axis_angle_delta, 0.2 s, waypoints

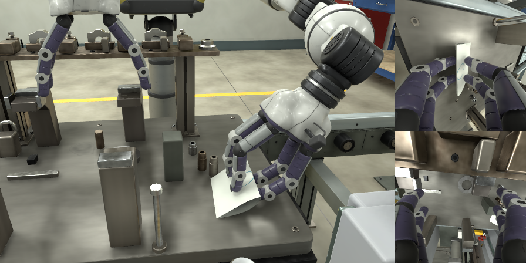R 720 -207 332, 0 0 -100, -7 100 0, 202, tips 29 -117 235, 29 116 235, -29 116 235, -29 -116 235. L 929 115 148, -5 -56 -83, -7 -82 57, 21, tips 30 23 235, 29 -23 235, -29 -23 235, -29 23 235. Camera 1518 -96 572, -88 15 -44, 17 99 0

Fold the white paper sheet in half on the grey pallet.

left position: 0.1 0.7 -0.1; rotation: 1.00 -0.06 0.00 4.5; gripper: 3.8; thumb: 0.0 0.9 0.0; index: 0.0 -1.0 0.0; middle: 0.0 -1.0 0.0; ring: 0.0 1.0 0.0
